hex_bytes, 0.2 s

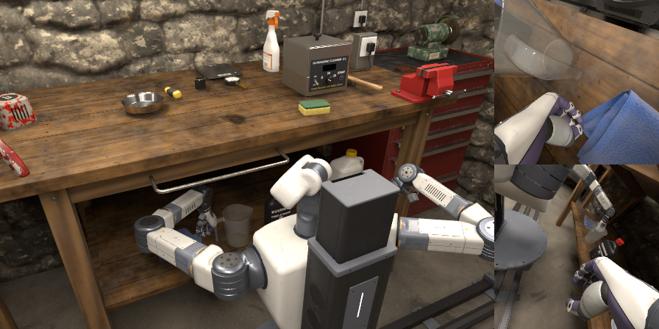R 454 856 1054, 1 100 1, -100 1 9, 30, tips 15 24 125, 21 70 126, 4 69 125, -13 70 121, -28 72 109. L -223 1030 1202, -59 80 8, -80 -57 -18, 0, tips 16 -44 122, 22 -58 125, 4 -44 123, -13 -47 122, -28 -49 110. Base. Camera 1477, -1 50 87, 100 2 0

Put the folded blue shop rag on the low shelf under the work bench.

800800800800800800AF98008008008008008008008008008008008008008008008057F97F9767790841FFF800800800800800800800800800800800800800800800800800800
